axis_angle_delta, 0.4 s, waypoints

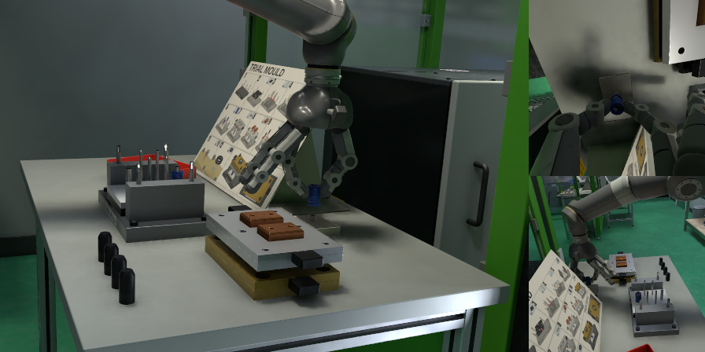R 724 -336 80, 0 0 -100, -93 37 0, 15, tips 0 -20 175, 30 117 163, 0 18 178, -30 117 163. Camera 41 -1190 340, 55 81 -22, 83 -55 5

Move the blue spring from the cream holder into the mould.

position: -4.8 3.4 5.9; rotation: -0.03 -0.18 0.98 1.4; gripper: 0.0; thumb: 0.0 1.7 -0.7; index: 0.0 -1.3 0.9; middle: 0.0 -2.9 -1.4; ring: 0.0 -1.3 0.9
